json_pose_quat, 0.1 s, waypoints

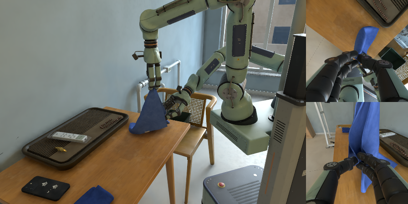R 186 512 845, -43 81 -40, 88 47 0, 0, tips 0 -9 178, 15 8 179, -15 8 179. L 167 583 1030, 0 -1 -100, 100 -3 0, 0, tips 0 12 177, 15 -6 179, -15 -6 179. Camera -782 873 1384, 87 -26 -41, -30 -95 -4
{"right": {"position": [0.186, 0.512, 0.845], "rotation": [0.468, -0.431, -0.718, -0.283], "gripper": 0.000, "thumb": [0.000, -0.009, 0.178], "index": [0.015, 0.008, 0.179], "middle": [-0.015, 0.008, 0.179]}, "left": {"position": [0.167, 0.583, 1.030], "rotation": [0.004, 0.719, 0.695, -0.003], "gripper": 0.000, "thumb": [0.000, 0.012, 0.177], "index": [0.015, -0.006, 0.179], "middle": [-0.015, -0.006, 0.179]}}

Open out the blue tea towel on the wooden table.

{"right": {"position": [0.175, 0.545, 0.876], "rotation": [0.465, -0.431, -0.720, -0.282], "thumb": [0.000, 0.004, 0.172], "index": [0.015, -0.003, 0.174], "middle": [-0.015, -0.003, 0.174]}, "left": {"position": [0.131, 0.637, 1.030], "rotation": [0.003, 0.718, 0.696, -0.002], "thumb": [0.000, 0.003, 0.174], "index": [0.015, 0.000, 0.176], "middle": [-0.015, 0.002, 0.176]}}
